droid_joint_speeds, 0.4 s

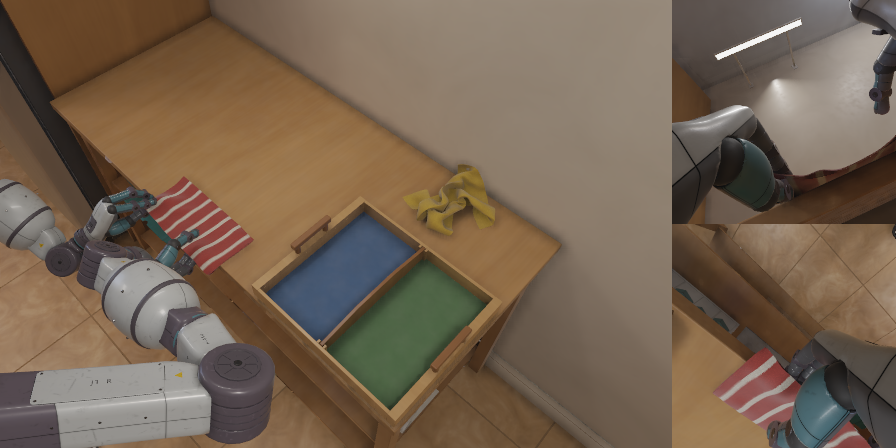R joints 103 38 -106 130 19 -78 -84, 637 -34 34, 97 17 -17, -18 0 -98, 45, tips 22 26 153, 29 90 154, 6 93 154. L joints 78 54 -106 113 -84 -86 130, 635 159 21, 96 -21 -17, -18 0 -98, 0, tips 18 -46 154, 25 -66 155, 5 -63 155. Torso joints 409. Base. Camera 369 -796 1114, 41 42 -81, 70 -71 -1

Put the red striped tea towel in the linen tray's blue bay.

[0.01, 0.14, -0.01, 0.05, -0.02, 0.09, -0.04, 0.58, -0.002, -0.024, 0.002, 0.002, 0.023, 0.003, 0.000, 0.007, 0.002, 0.00, 0.00, 0.00, 0.00, 0.00, 0.00, 0.00, 1.00, 0.000, 0.000, 0.000, 0.000, 0.000, 0.000, 0.000, 0.000, 0.000, 0.000, 0.000, 0.000, 0.000]
